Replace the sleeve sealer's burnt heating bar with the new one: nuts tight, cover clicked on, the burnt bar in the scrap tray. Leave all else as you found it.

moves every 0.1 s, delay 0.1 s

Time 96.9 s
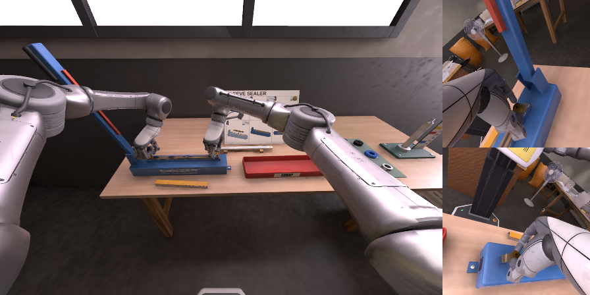C540 R494613375500600500458500409004t517536622i519565623m507548567r489547560e559552336 L420614371501600500563499577014t516470622i518428623m507453580r489457571e401530321 E500540

Rt499510496 L501498498500547500500
Rt499510496 L501499499501552500500
Rt499510496 L500500499501554500500
Rt499510497 L500499499500552501500
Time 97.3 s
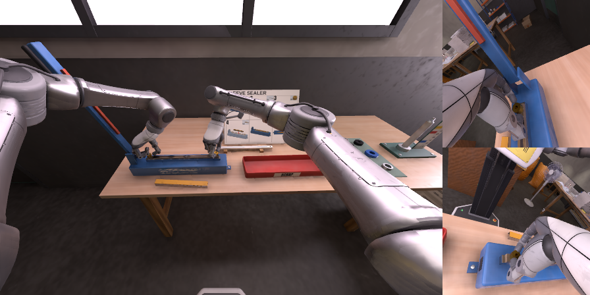C540 R494612375500600500458500409004t517536622i519565623m507548567r489547560e559552336 L420614371502600500599498516014t516470622i518428623m507453580r489457571e396521316 E500540

Rt499510497 L501499499500549501500e481486482
Rt499510497 L501499499501541500500
Rt499510497i502488495 L501499499501532500500
Rt499510497 L500499499501522500500
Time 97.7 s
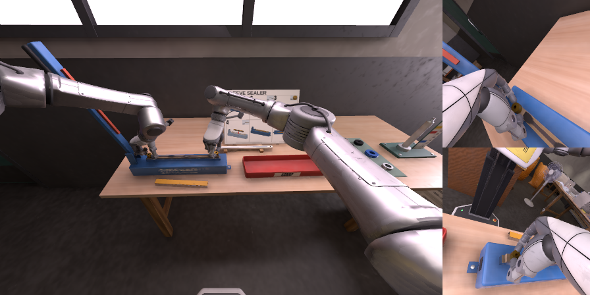C540 R494612375500600500458500409004t517536622i519565623m507548567r489547560e559552336 L420614371500600499587499451014t516470622i518428623m507453580r489457571e388515308 E500540

Rt499510496 L500499499500513499500
Rt499510496 L500499499500506499500
Rt499510496 L501499499
Rt499510497
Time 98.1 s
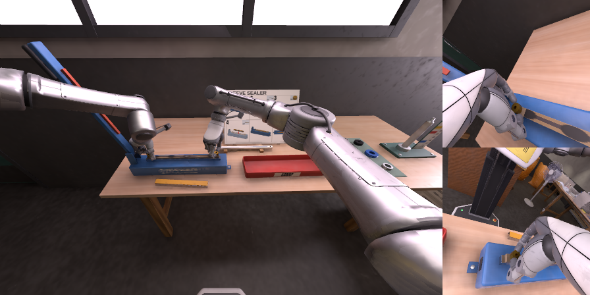C540 R494612375500600500458500409004t517536621i519565623m507548567r489547560e559552336 L420614371501600499577499436014t516470622i518428623m507453580r489457571e385515306 E500540

Rt498510497 L501499499500500500500
Rt498510497
Rt498510496 Lt500499500
Rt498510496 Lt501496500i501504500
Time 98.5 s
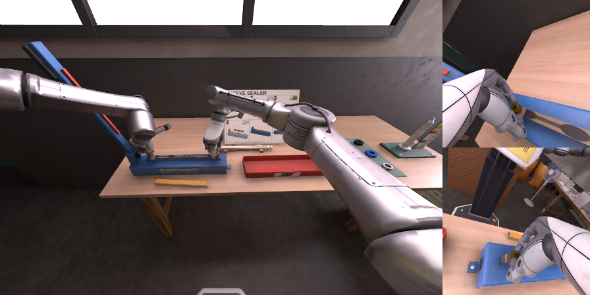C540 R494612375500600500458500409004t517536622i519565623m507548567r489547560e559552336 L420614371501600499577499436014t516470622i518428623m507453580r489457571e385515306 E500540

Rt498510496 L501499498500498500500t501495500
Rt498510497 L501499498500497500500t501495500i501504500
Rt498510497 Lt501495500i500504500
Rt498510497 L501499499500498501500t501495500i500504500
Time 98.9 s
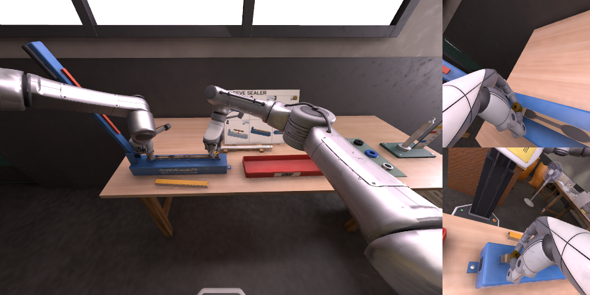C540 R494612375500600500458500409004t517536621i519565623m507548567r489547560e559552336 L420614371501600499578499438007t517466622i519432623m507453580r489457571e385515306 E500540

Rt498510496 L501499499500497501500t500499500i499500500
Rt498510496 L501499499501496500500t500496498i500504498m500500499
Rt498510496 L501499499501494500500t501492497i502509496m500500497r500500497
Rt498510497 L501498499500489500500t501488495i502513494
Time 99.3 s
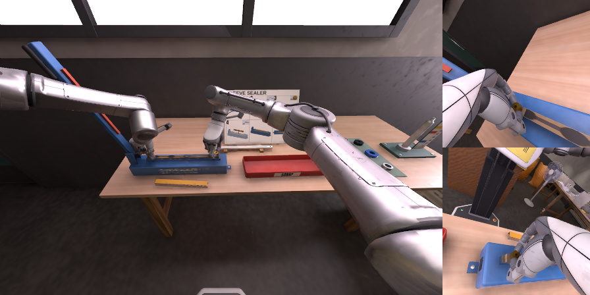C540 R494612375500600500458500409004t517536621i519565623m507548567r489547560e559552336 L420614371501600500581499442005t517464622i518433623m507453580r489457571e386516307 E500540

Rt498510497 L502498499500484500500t501488496m500500496r500500497
Rt498510497 L502499499500478500500t501488496m500500497r500500497e517504515
Rt498510496 L501499499500473500500t501488496m500500497r500500497
Rt498510496 L502498499500468500500t501488496m500500497r500500497
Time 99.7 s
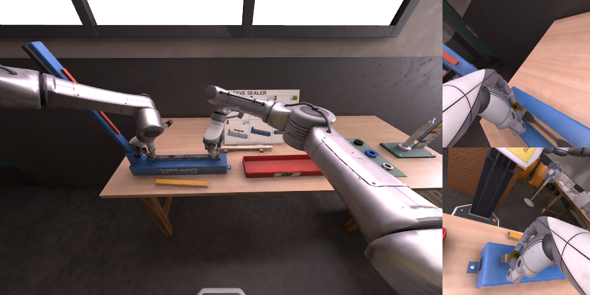C540 R494612375500600500458500409004t517536622i519565623m507548567r489547560e559552336 L420614371501600500594499466003t517463622i518434623m507453575r489457567e392517312 E500540

Rt498510496 L502499499499463500500t501488496m500500497r500499497
Rt498510497 L501499499499460501500t500488496m500500497r500499497
Rt498510497 L501500499499458501500t500488496m500500497r500499497
Rt498510497 L501499499500458500500t500488496m500500497
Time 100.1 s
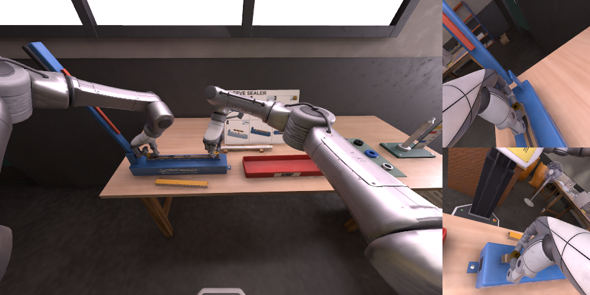C540 R494612375500600500458500409004t517536621i519565623m507548567r489547560e559552336 L420614371501600500599499514003t517463622i518434623m507453572r489456563e397521317 E500540

Rt498510496 L501499499500459500500t500488496m500499497r500499498
Rt498510496 L501499499500463500500t500488496
Rt498510496 L501499499500467500500t500488496m500499499r500498499
Rt498510497 L501499499500472500500t500488496
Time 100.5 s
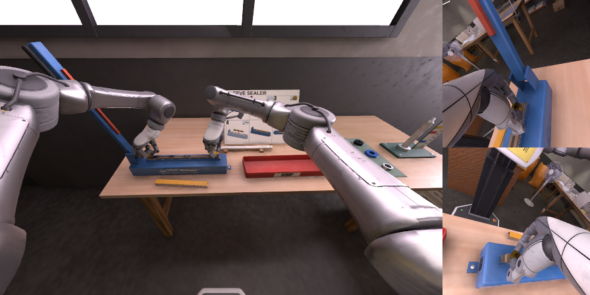C540 R494612375500600500458500409004t517536621i519565623m507548567r489547560e559552336 L420614371500600501569499573004t517463622i518434623m507452568r489455561e401531322 E500540

Rt498510497 L501499499500478500500t500488496e505512505
Rt498510497 L501499499500485500500t500488496
Rt498510497 L501499499500491500500t500488496
Rt498510497 Lt500488496
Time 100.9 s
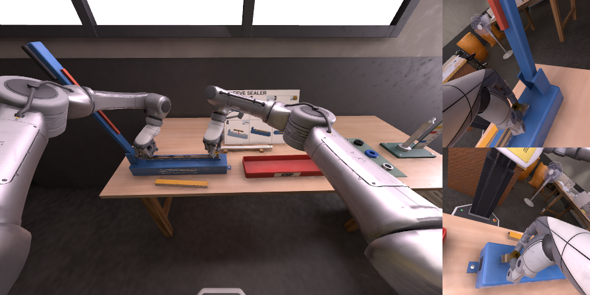C540 R494612375500600500458500409004t517536621i519565623m507548567r489547560e560552336 L420614371500600500545500589004t517463622i518434623m507452568r489453560e401533322 E500540

Rt498510497 L501498498501499499500t500488496
Rt498510496 L501497498t500488496
Rt498510496 L501496499500500500500t500488496
Rt498510496 Lt500488496
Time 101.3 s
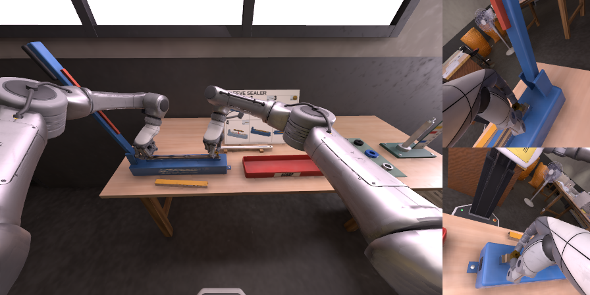C540 R494612375500600500458500409004t517536621i519565623m507548567r489547560e560552336 L420613371501600501542499591004t517463622i518434623m507452568r489453560e401533322 E500540

Rt498510497 Lt500488496
Rt498510497 Lt500488496
Rt497510497i502488494 Lt500488496
Rt498511497i503487494 Lt500487496i502512495
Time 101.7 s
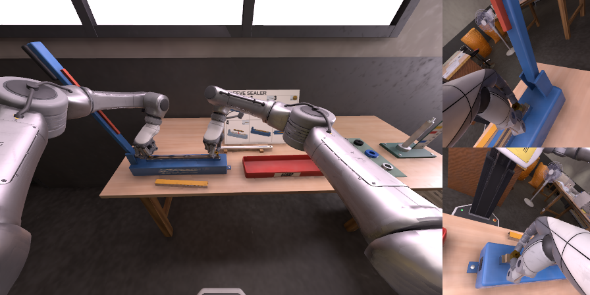C540 R494612375500600500458500409004t517536622i519565623m507548567r489547560e559552336 L420613371501600501542499591004t517463622i518434623m507452568r489453560e401533322 E500540

R502497499t498511496 L501497498t500487496
R501495498t498511496 L501495498t500487496
R501492498t498511496 L501491498t500487495
R501491498t498511496 L501488498t500487495
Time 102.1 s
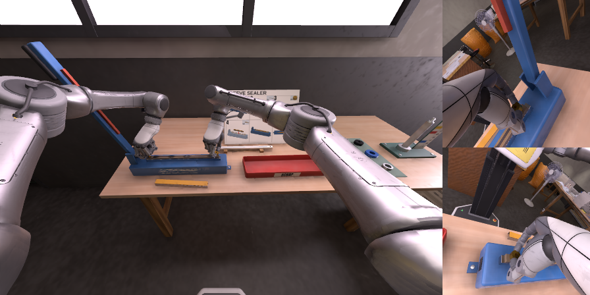C540 R494611375500600500458500409004t517536622i520565623m507548567r489547560e560551336 L420612371501600501542499591004t517463622i518434623m507452568r489453560e400532322 E500540

R503490496500502501500t498511496e503494500 L499489494500503500500t500487495
R505491492500505500500t498511496i501488494 L498493490500507500500t500487496
R507495487500508500500t498511496 L496497485500510500500t500487496
R509499482500511501500t498511496 L494500482500511500500t500487495
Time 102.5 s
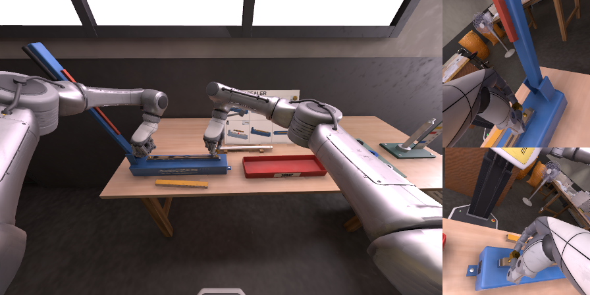C540 R496608373500600501454501411004t517536621i520564623m507548567r489547560e566549336 L420609368501600501548499588004t518463622i518434623m507452568r489453560e397529319 E500540

R510501480500513501500t498511496 L494501481500512500500t500487495
R510502480500514500500t498511497 L494501481500513501500t500488495
R510503481500514500500t498511497e531499494 L493501481500513501500t500488495
R510503481499514501500t498511497e530498493 L493501480499513500500t500488495e496497497
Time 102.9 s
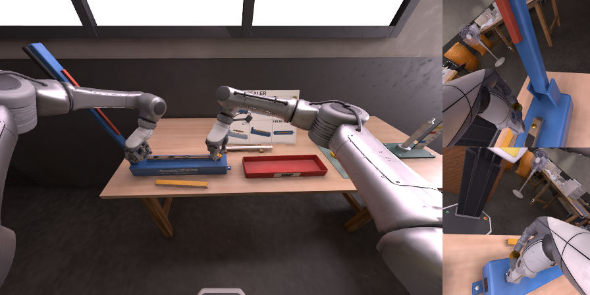C540 R499609367500600501440501420004t517536621i520564623m507548567r489547560e578549334 L417610361501600501562499579004t518463622i518434623m507452568r489453560e392526316 E500540

R510502480499513501500t498512496 L493502480499513500500t499488496e491494491
R511502480500513501500t498512496 L493503481500512500500t499488496
R510503482500512501500t498512496 L494505482500511500500t499488496
R509508484499511501500t498512496 L495509484500510500500t499487495
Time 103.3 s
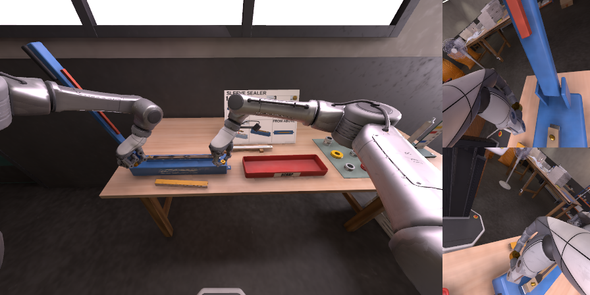C540 R504610358500600501423501436005t517536622i520564623m507548567r489547560e595547330 L413611353501600501577499564004t518463622i518434623m507452568r489453560e386522310 E500540

R507514487499509501500t498512496 L495513488500508500500t499487495
R505519491500506500500t498512496 L497518491499506500500t499488496
R503524495500504500500t498512496 L499523493499504500500t499488496
R502529496t498512496e499516500 L499527496500502500500t499488496
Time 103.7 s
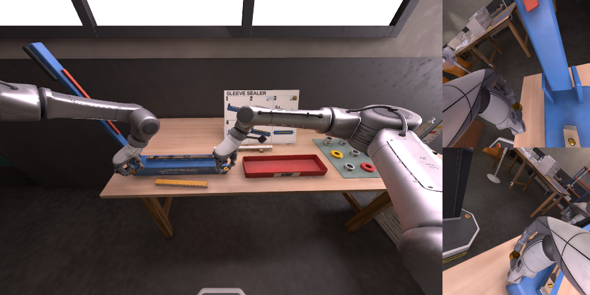C540 R506616354500600501417500445005t517536622i520564623m507548567r489547560e599549328 L411617349501600500584499555004t518463622i518434623m507452568r489453560e384524309 E500540

R501530498t498512496e496516501 L500528498t499487495
R500529499t498512496 L500527498t499487495
R500523498t498512496 L500522498t499488495
R500515498t498512496 L501515499t499488496
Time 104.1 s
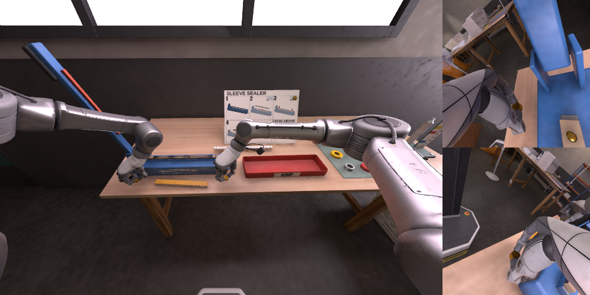C540 R506630353500600500416500446004t517536622i520564623m507548567r489547560e599557328 L411631347501600500584499554004t518463622i518434623m507452568r489453560e385532312 E500540

R501508499t499512496 L501508499t499488496
R501505499t499512496 L501505499t499488496
R501504499t499512496 L501503499t499488496
R501503499t499512496 L501502499t499488496
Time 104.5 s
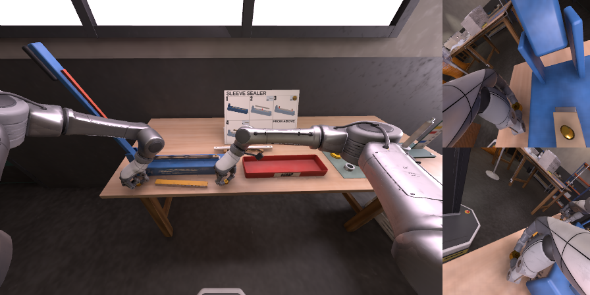C540 R506634353500600500416500446004t517536622i520564623m507548567r489547560e598560328 L411635348501600500584499554004t517463622i518434623m507452568r489453560e386534313 E500540

Rt499512496 L501501499t499488496
Rt499512496 Lt499487495
Rt499512496 Lt499487495
Rt499512496 Lt499488495
Rt499512496 Lt499488496
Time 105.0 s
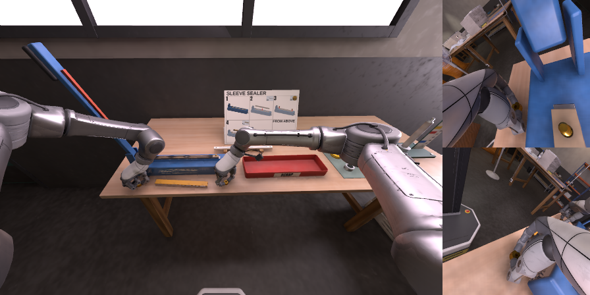C540 R506635353500600500416500446004t517536622i520564623m507548567r489547560e598560328 L411636347501600500584499554004t518463622i518434623m507452568r489453560e386535313 E500540

Rt499512496 Lt499488496
Rt499512496 L500499499t499488496
Rt499512496 Lt499488496
Rt499512496 L500499499t499488496
Rt499512496 Lt499488496i503513494
Rt499512496 Lt499488496
Rt499512496 Lt498488495
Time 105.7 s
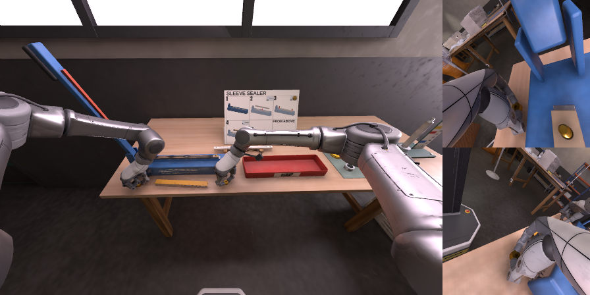C540 R506635353500600500416500446004t517536622i520564623m507548567r489547560e598560328 L411636348501600500584499554004t517463622i519434623m507452568r489453560e386535313 E500540

Rt500507498i501493497 Lt499492498i500508497
Rt500501500i500499500 Lt500499500i499501500
Rt500499500i500501500 Lt500501500i499500500
Li500499500
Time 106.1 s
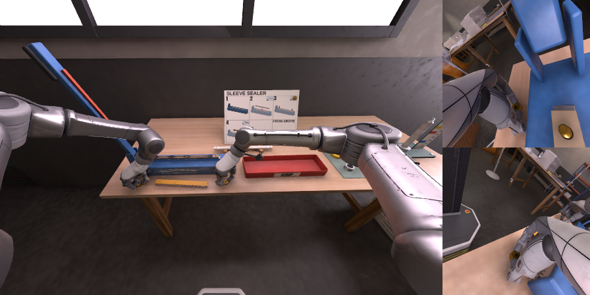C540 R506635353500600500416500446006t517535622i520565624m507548567r489547560e598560328 L411636348501600500584499554005t517464622i519434624m507452568r489453560e386535313 E500540

Rt500499499i500500499 Lt500500499
R500500499t500499500i500501500 Lt500501500i500499500
Rt500496500i500504500 Lt500504500i500496500
Rt499494500i499507500m500499505r500498504 Lt499507500i499494499m500501505r500502504
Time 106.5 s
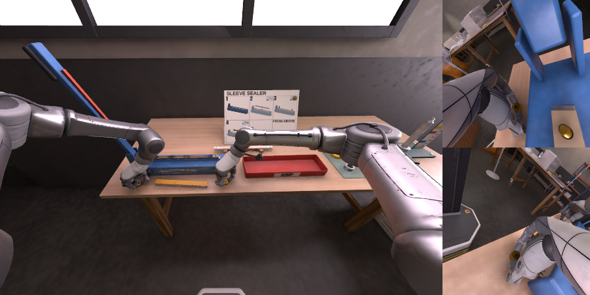C540 R506635353500600500416500446008t517533622i519566623m507548567r489547560e598560328 L411636348501600500584499554007t517465622i519432624m507452568r489453560e386535313 E500540

Rt499495500i498508500m500499506r500499505 Lt499505500i499494500m500501506r500503507
Rt500499500m500500506r500499506 Li499498500m500500506r500503507
Ri498504500m500500507r501499506 Lm500500507r500501506
Ri498502500m500500506r501499505 Lm500500506r500500504
